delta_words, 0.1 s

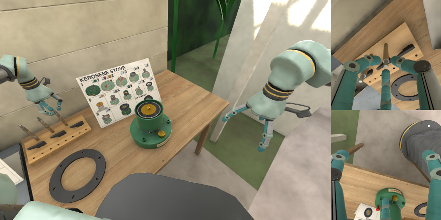R 297 379 282, 0 100 0, -84 0 -54, 142, tips 0 -82 147, 71 40 147, -71 41 147. L -570 486 469, 0 100 0, 80 0 60, 24, tips 0 20 146, 17 -10 147, -18 -10 147. Base. Camera 640, 0 72 69, 100 0 0

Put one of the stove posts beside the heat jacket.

R right 0 tipaway 0i500500500m500500500 L right 0 close 9t500495500i495503500m504502500 B500500500
